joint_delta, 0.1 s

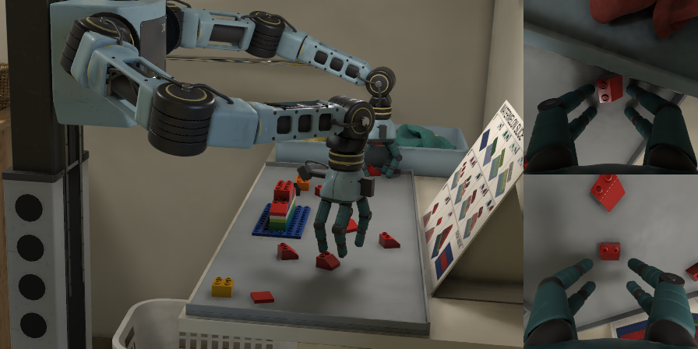R joints 68 47 -76 91 75 -88 -23, 511 -235 58, 0 0 -100, 42 91 0, 45, tips 19 -31 131, 19 31 131, -19 31 131, -19 -31 131. L joints 85 47 -108 56 -80 70 24, 565 412 23, 0 0 -100, 96 29 0, 41, tips 19 28 131, 19 -29 131, -19 -28 131, -19 28 131. Torso joints 681. Base. Camera 552 -1675 559, -12 96 -26, 99 13 3

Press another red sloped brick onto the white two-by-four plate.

R500500500500500500500501t500500500i500500500m500500500r500500500 L499500500499501499499490t500496499i500505499m500505499r500494499 B500500500
